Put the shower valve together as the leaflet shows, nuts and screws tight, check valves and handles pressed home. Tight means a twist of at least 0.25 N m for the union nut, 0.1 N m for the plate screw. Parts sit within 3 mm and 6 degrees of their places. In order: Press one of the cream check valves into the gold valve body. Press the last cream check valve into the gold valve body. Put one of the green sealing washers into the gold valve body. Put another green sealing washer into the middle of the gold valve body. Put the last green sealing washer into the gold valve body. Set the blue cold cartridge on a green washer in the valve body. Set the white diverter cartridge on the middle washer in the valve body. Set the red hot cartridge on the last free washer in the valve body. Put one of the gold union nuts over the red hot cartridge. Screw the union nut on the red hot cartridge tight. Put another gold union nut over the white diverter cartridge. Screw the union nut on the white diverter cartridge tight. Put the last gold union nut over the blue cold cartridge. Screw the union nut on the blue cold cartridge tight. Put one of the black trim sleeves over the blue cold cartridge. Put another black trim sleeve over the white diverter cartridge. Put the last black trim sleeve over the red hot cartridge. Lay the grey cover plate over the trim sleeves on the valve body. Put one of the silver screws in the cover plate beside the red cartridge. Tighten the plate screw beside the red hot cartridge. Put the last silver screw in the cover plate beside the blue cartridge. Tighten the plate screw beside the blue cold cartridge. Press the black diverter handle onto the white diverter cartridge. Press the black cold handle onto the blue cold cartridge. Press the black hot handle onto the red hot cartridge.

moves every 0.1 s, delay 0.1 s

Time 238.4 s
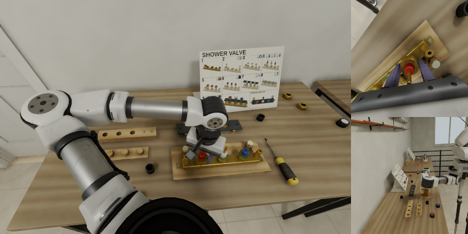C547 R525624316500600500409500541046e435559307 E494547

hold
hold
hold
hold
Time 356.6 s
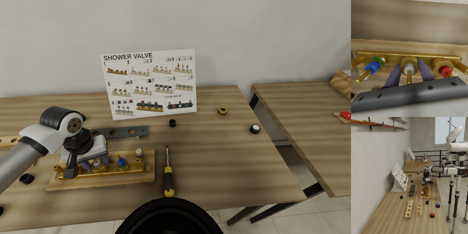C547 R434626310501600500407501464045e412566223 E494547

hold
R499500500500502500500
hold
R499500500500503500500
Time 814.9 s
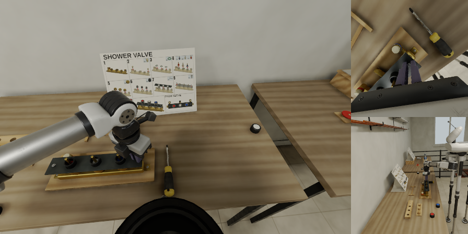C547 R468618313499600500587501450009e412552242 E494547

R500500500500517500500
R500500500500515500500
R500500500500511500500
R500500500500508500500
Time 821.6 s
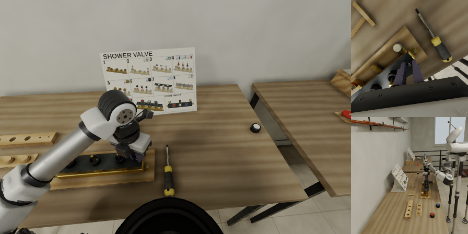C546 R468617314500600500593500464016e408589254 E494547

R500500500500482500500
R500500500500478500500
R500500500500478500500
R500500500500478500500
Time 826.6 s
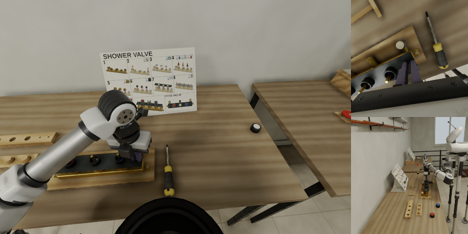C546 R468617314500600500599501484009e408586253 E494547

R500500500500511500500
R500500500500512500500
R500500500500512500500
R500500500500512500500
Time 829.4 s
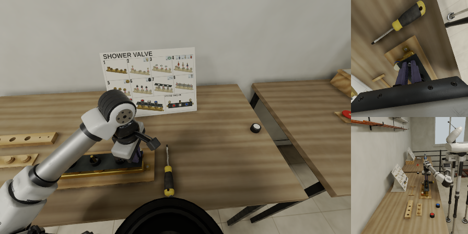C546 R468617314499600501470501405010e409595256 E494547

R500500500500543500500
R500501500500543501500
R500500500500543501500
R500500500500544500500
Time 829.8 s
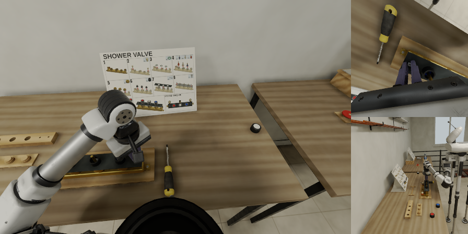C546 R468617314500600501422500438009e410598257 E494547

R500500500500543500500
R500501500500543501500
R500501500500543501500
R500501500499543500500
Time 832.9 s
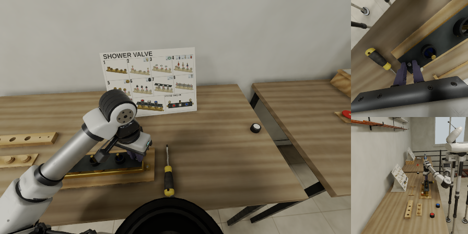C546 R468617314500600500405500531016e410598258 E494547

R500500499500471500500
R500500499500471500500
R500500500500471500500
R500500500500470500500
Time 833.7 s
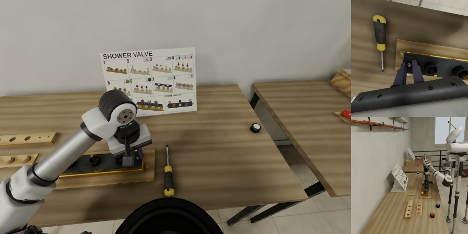C546 R468617314499600500410499456016e409593256 E494547

R500500500500471500500
R500500500500471500500
R501500500501470500500
R500500500501470500500
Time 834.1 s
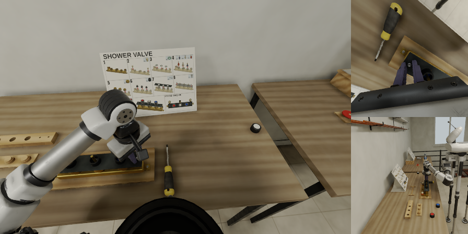C546 R468617314500600500435500424016e409590254 E494547

R500500500500471500500
R500500500500471500500
R500500500500471499500
R500500499500471499500
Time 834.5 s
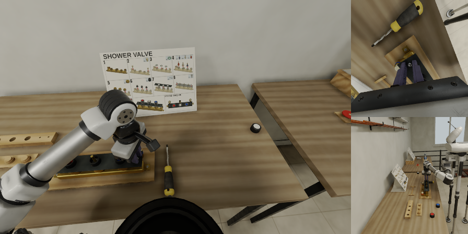C546 R468617314499600501476500403016e408587253 E494547

R500500500500471500500
R500500500500474500500
R500500500500484500500
hold
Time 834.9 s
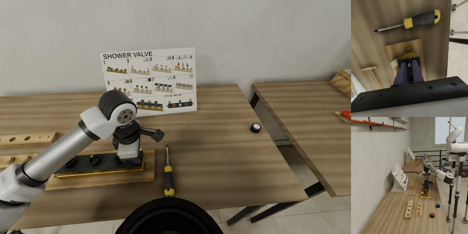C546 R468617314500600500514500401016e408585252 E494547

hold
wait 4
R500500500500500500484
hold
hold
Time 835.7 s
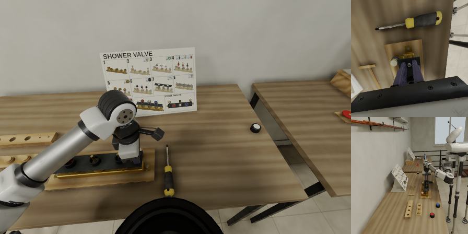C546 R468617314500600500516500401016e408584252 E494547

hold
hold
R500500500
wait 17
R500500500500505500500
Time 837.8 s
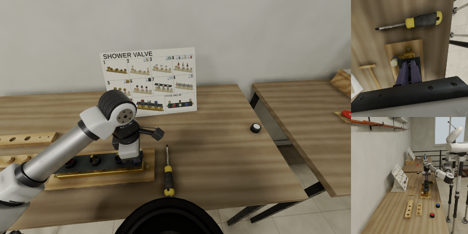C546 R468617314500600500516500401009e408584252 E494547

R500500500500519500500
R500500500500533500500
R500500500500537500500
R500500500500529500500
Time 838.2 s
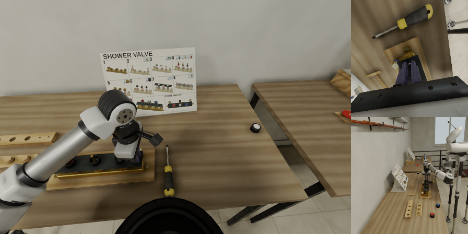C546 R468617314500600500486500401009e408586252 E494547

R500500500500520500500
R500500500500515500500
R500500500500514500500
R500500500500514500500
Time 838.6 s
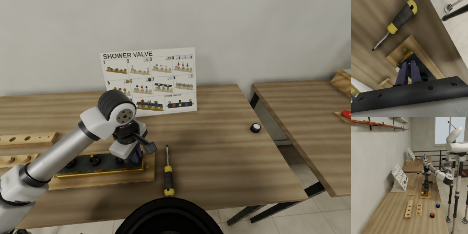C546 R468617314500600500461500408009e408588253 E494547

R500500500500514500500
R500500500500514500500
R500500500500513500500
R500500500500516500500
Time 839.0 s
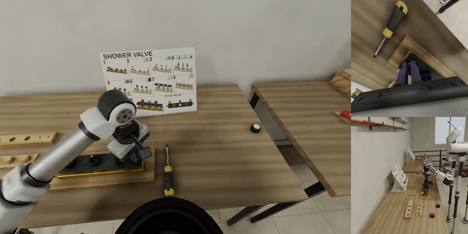C546 R468617314500600500442500419009e408589253 E494547

R500500500500526501500
R500500500500536501500
R500500500500538500500
R500500500500529500500
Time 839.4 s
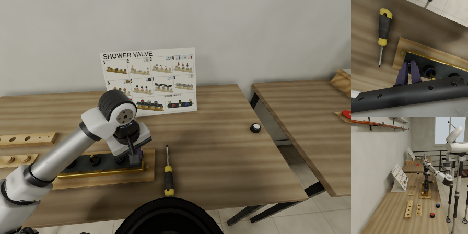C546 R468617314499600500419500441009e409591254 E494547

R500500500500520500500
R500500500500515500500
R500500500500514500500
R499500500500513500500
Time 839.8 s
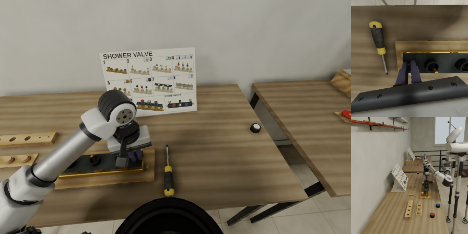C546 R468617314500600500404500473009e409593255 E494547

R500500500500513500500
R500500500500513500500
R500500500500514501500
R500500500500517501500
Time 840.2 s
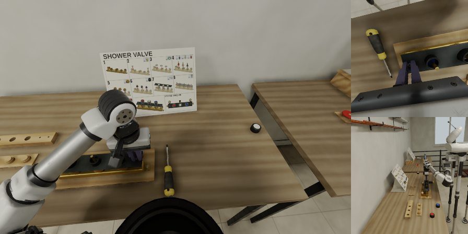C546 R468617314500600501400500491009e409594255 E494547

R499500500500527500500
R499500500500536500500
R499500500500536500500
R499500500500523501500
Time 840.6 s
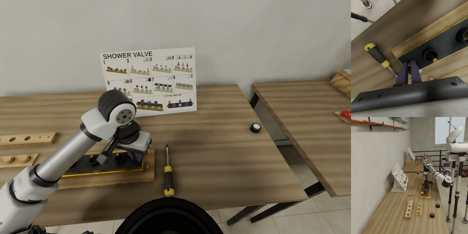C546 R468617314500600501403500523009e409596256 E494547

hold
hold
R500500500500500500515
R500500500500500500507
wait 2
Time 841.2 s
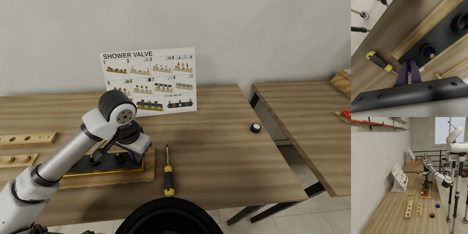C546 R468617314500600501410500543009e410597257 E494547

hold
hold
hold
hold
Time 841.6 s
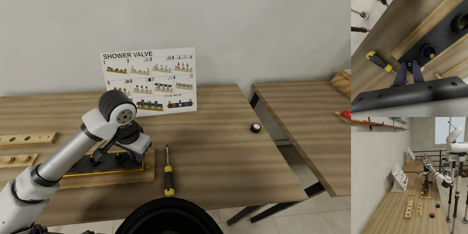C546 R468617314500600501410499543016e410597257 E494547

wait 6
R500500500500496500500
R500500500500484500500
R500500500500473500500
R500500500500468500500
R500500500500467500500
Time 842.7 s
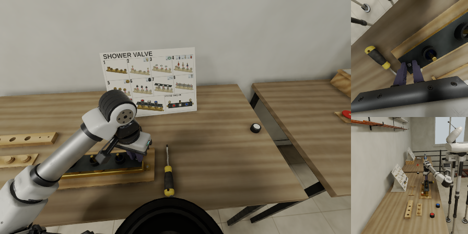C546 R468617314500600501405499530016e409595256 E494547

R500500500500467500500
R500500500500467499500
R500500500500467499500
R499500500500466500500
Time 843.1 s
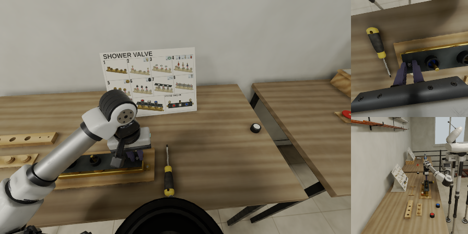C546 R468617314499600500401499484016e409592255 E494547

R500500500500467500500
R500500500501467500500
R500500499500467500500
R500500499500467500500
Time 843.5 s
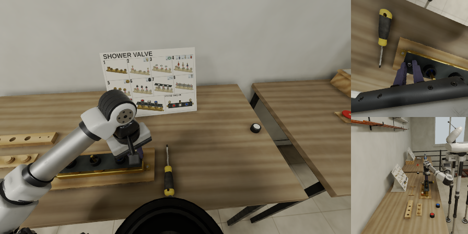C546 R468617314500600501422500437016e408589254 E494547

R500500500500467499500
R500500500500467500500
R500500500500466500500
R501500501500467500500
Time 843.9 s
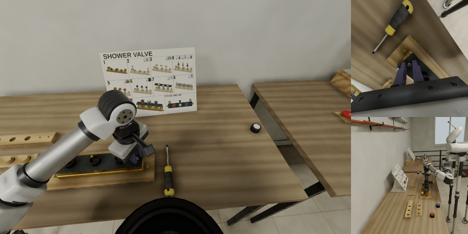C546 R468617314500600500459500409016e408586252 E494547

R500500501501467500500
R500500500500467500500
R500500500500467499500
R500500500500467499500
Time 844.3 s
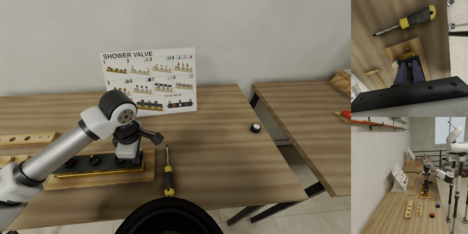C546 R468617314499600500504500400016e408582251 E494547

R500500500500467500500
R500500499500467500500
R500500500500467500500
R500500500501466500500
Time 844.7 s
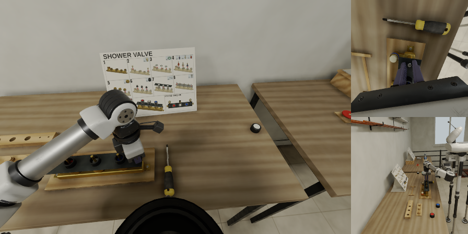C546 R468617314500600500548500412016e407578250 E494547

R500499500501466500500
R499499499500467500500
R500500500500471500500
R500501500500482500500
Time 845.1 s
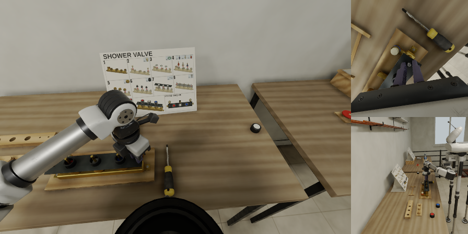C546 R468617314499600501579501439016e407574249 E494547

R500500500
hold
hold
R501500501
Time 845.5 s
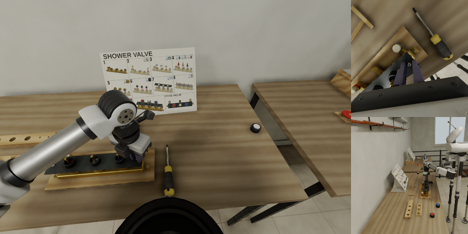C546 R468617314499600500591501458016e408572248 E494547

hold
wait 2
R500500500500500500484
hold
hold
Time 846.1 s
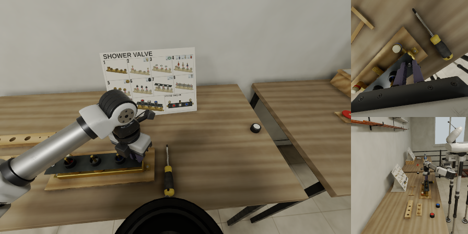C546 R468617314499600500591501458016e408572249 E494547

hold
hold
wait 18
R500500500500505500500
R500500499500520500500
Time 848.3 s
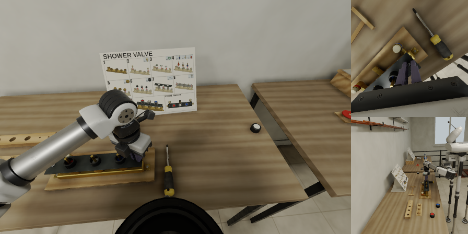C546 R468617314499600500591501458009e408572249 E494547

R500500500500535500500
R500500500500542500500
R500500500500543500500
R500500500500543500500
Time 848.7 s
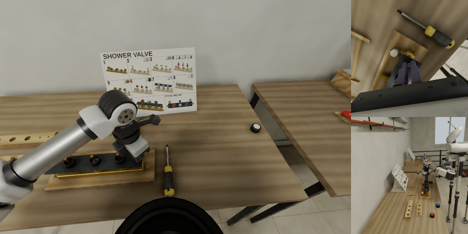C546 R468617314499600501567501426009e407575249 E494547

R500500500499540500500
R500500500499530500500
R500500500500520501500
R500500500501515501500
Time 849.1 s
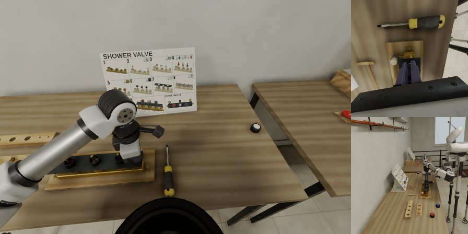C546 R468617314500600500521500402009e407579251 E494547

R500500500500514500500
R500500500500514500500
R500500500500515500500
R500500500500515500500
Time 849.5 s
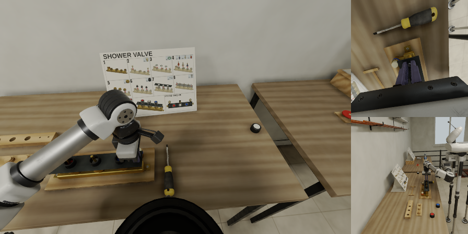C546 R468617314500600500501500400009e407581251 E494547

R500500500500515500500
R500500500500517500500
R500500500500527500500
R500500500500537500500
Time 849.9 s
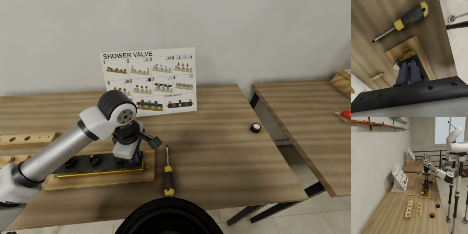C546 R468617314500600501479501402009e408582251 E494547

R500501500500543500500
R500501500500543501500
R500501500500543501500
R500500500500543500500
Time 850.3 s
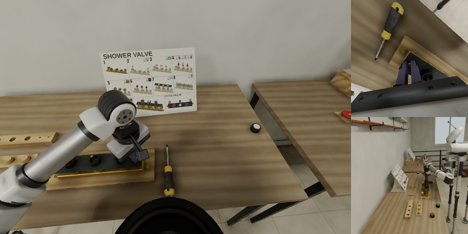C546 R468617314500600501431501427009e408586252 E494547

R500500500499544500500
R499500500500543500500
R500500500500540500500
R500500500500530500500
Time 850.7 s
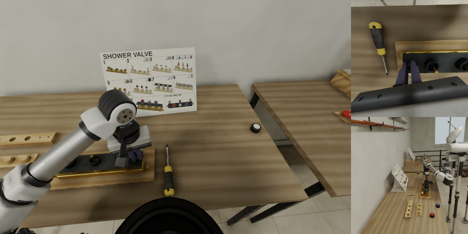C546 R468617314500600501402500479009e408590254 E494547

R500500500500520501500
R500500500500515501500
R500500500500515500500
R499500500500515500500
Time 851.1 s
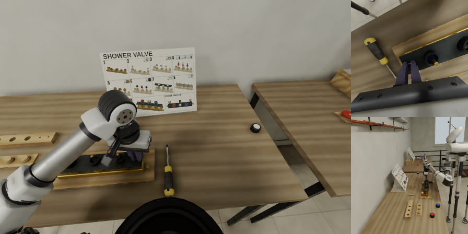C546 R468617314500600501401499512009e409592255 E494547

R499500500500514500500
R499500500500514500500
R500500500500514500500
R500500500500513500500
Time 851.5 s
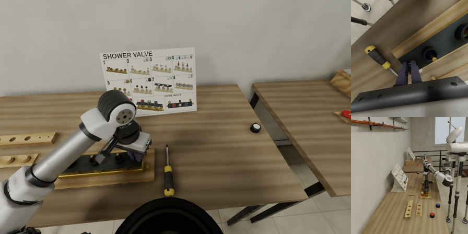C546 R468617314500600501405500532010e409593255 E494547

R500500500500508501500
hold
hold
R500500500500500500515
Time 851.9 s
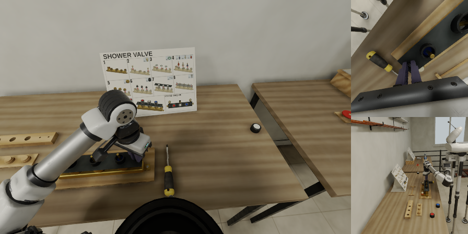C546 R468617314500600501410499543009e409593255 E494547

R500500500500500500507
hold
hold
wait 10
R500500500500496500500
